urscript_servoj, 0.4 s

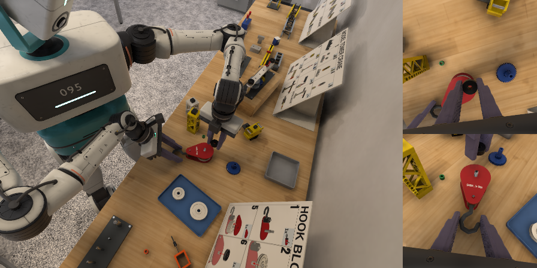R joints 82 -7 -105 113 41 -67 75, 297 207 19, 33 51 -80, 84 -54 0, 42. L joints 76 74 -72 123 90 -97 158, 365 322 82, 0 0 -100, 94 33 0, 29. Torso joints 262. Base. Camera 617 3 725, -40 39 -83, 61 79 8
servoj([1.4397, -0.1187, -1.8332, 1.9726, 0.7140, -1.1646, 1.3175]) # right
rq_move(171) # right
servoj([1.3328, 1.2844, -1.2515, 2.1508, 1.5638, -1.6845, 2.7619]) # left
rq_move(197) # left
set_torso([0.262])
set_base([0.000, 0.000, 0.0000])

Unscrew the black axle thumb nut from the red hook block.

servoj([1.4392, -0.1192, -1.8328, 1.9725, 0.7133, -1.1667, 1.3197]) # right
rq_move(187) # right
servoj([1.3054, 1.3296, -1.2517, 2.0644, 1.5394, -1.6557, 2.6301]) # left
rq_move(209) # left
set_base([0.000, 0.000, -0.0002])
